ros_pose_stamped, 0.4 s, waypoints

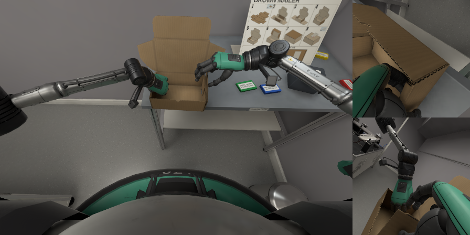R 454 -106 154, 5 53 -85, 8 84 53, 46, tips 15 17 124, 24 78 126, 6 78 126, -10 40 66, -21 39 60. L 520 97 32, 60 31 -74, 4 91 41, 16, tips 12 -25 123, 24 -57 125, 6 -54 124, -10 -41 62, -22 -40 56. Base. Head 0 57. Camera 88 0 514, 50 0 -87, 0 -100 0
right_pose: {position: {x: 0.4545, y: -0.1063, z: 0.1540}, orientation: {x: 0.045, y: 0.960, z: 0.277, w: 0.014}}
right_gripper: {position: 0.0462}
right_thumb: {thumb_x: 0.0147, thumb_y: 0.0166, thumb_z: 0.1240}
right_index: {index_x: 0.0235, index_y: 0.0778, index_z: 0.1257}
right_middle: {middle_x: 0.0064, middle_y: 0.0778, middle_z: 0.1255}
right_ring: {ring_x: -0.0098, ring_y: 0.0402, ring_z: 0.0662}
right_little: {little_x: -0.0213, little_y: 0.0390, little_z: 0.0598}
left_pose: {position: {x: 0.5201, y: 0.0970, z: 0.0315}, orientation: {x: 0.086, y: 0.928, z: 0.194, w: 0.308}}
left_gripper: {position: 0.0157}
left_thumb: {thumb_x: 0.0125, thumb_y: -0.0247, thumb_z: 0.1234}
left_index: {index_x: 0.0238, index_y: -0.0572, index_z: 0.1250}
left_middle: {middle_x: 0.0056, middle_y: -0.0536, middle_z: 0.1243}
left_ring: {ring_x: -0.0096, ring_y: -0.0411, ring_z: 0.0622}
left_little: {little_x: -0.0217, little_y: -0.0402, little_z: 0.0562}
base: {forward: 0.0000, left: 0.0000, turn_left: 0.000}
head: {pan: 0.001, tilt: 0.999}

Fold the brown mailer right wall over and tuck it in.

right_pose: {position: {x: 0.4645, y: -0.0631, z: 0.1278}, orientation: {x: 0.034, y: 0.960, z: 0.278, w: 0.011}}
right_gripper: {position: 0.0468}
right_thumb: {thumb_x: 0.0147, thumb_y: 0.0161, thumb_z: 0.1241}
right_index: {index_x: 0.0235, index_y: 0.0794, index_z: 0.1257}
right_middle: {middle_x: 0.0064, middle_y: 0.0793, middle_z: 0.1255}
right_ring: {ring_x: -0.0099, ring_y: 0.0402, ring_z: 0.0663}
right_little: {little_x: -0.0211, little_y: 0.0390, little_z: 0.0598}
left_pose: {position: {x: 0.5204, y: 0.0988, z: 0.0195}, orientation: {x: 0.082, y: 0.924, z: 0.197, w: 0.317}}
left_gripper: {position: 0.0007}
left_thumb: {thumb_x: 0.0159, thumb_y: -0.0295, thumb_z: 0.1232}
left_index: {index_x: 0.0235, index_y: -0.0544, index_z: 0.1248}
left_middle: {middle_x: 0.0064, middle_y: -0.0535, middle_z: 0.1239}
left_ring: {ring_x: -0.0096, ring_y: -0.0412, ring_z: 0.0621}
left_little: {little_x: -0.0214, little_y: -0.0402, little_z: 0.0560}
base: {forward: -0.0002, left: -0.0002, turn_left: 0.000}
